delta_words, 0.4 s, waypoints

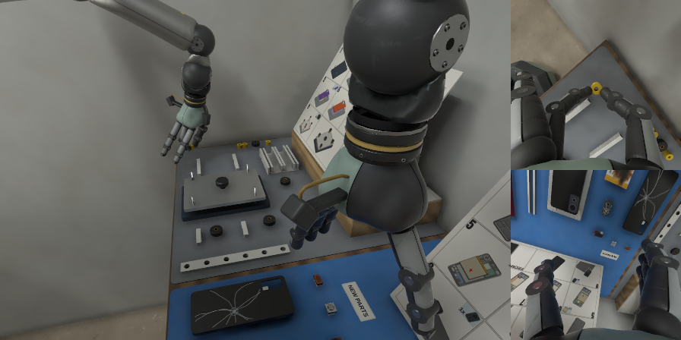R 99 270 226, 0 100 0, -57 0 82, 126, tips 0 -75 145, 23 74 147, 0 74 147, -23 74 147. L -215 415 836, -24 96 16, 55 -1 84, 10, tips 0 15 144, 23 -94 137, 0 -12 146, -23 -92 138. Base. Camera 464, -3 53 85, 100 5 0

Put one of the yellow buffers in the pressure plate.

R right 1 near 1 tipaway 0t500500500i500500500m500500500r500500500 L right 67 up 43 near 89 cw 14 close 10t500490496i500505503m500513495r500504502 B500500500
